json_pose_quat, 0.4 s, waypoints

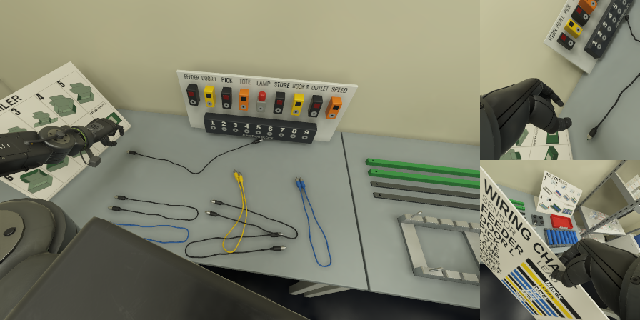R 286 -726 1274, -16 11 -98, 83 -52 -19, 0, tips 13 34 104, 18 44 105, 3 43 104, -10 40 102, -23 40 92. L 384 573 1014, 31 22 -92, -95 8 -30, 14, tips 13 -21 105, 13 -58 105, 6 -37 62, -8 -34 56, -18 -33 50. Base. Head 23 54. Camera 117 28 1533, 53 23 -81, 39 -92 0
{"right": {"position": [0.286, -0.726, 1.274], "rotation": [0.086, -0.871, -0.483, 0.043], "gripper": 0.000, "thumb": [0.013, 0.034, 0.104], "index": [0.018, 0.044, 0.105], "middle": [0.003, 0.043, 0.104], "ring": [-0.010, 0.040, 0.102], "little": [-0.023, 0.040, 0.092]}, "left": {"position": [0.384, 0.573, 1.014], "rotation": [0.194, -0.678, 0.709, -0.027], "gripper": 0.014, "thumb": [0.013, -0.021, 0.105], "index": [0.013, -0.058, 0.105], "middle": [0.006, -0.037, 0.062], "ring": [-0.008, -0.034, 0.056], "little": [-0.018, -0.033, 0.050]}, "base": [0.000, 0.000, 0.000], "head": [0.400, 0.951]}

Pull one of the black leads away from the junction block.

{"right": {"position": [0.287, -0.726, 1.274], "rotation": [0.086, -0.870, -0.483, 0.044], "thumb": [0.013, 0.063, 0.088], "index": [0.015, 0.024, 0.094], "middle": [0.004, 0.037, 0.100], "ring": [-0.009, 0.034, 0.098], "little": [-0.022, 0.041, 0.092]}, "left": {"position": [0.328, 0.488, 1.054], "rotation": [0.163, -0.676, 0.719, 0.002], "thumb": [0.013, -0.020, 0.104], "little": [-0.018, -0.033, 0.049]}}
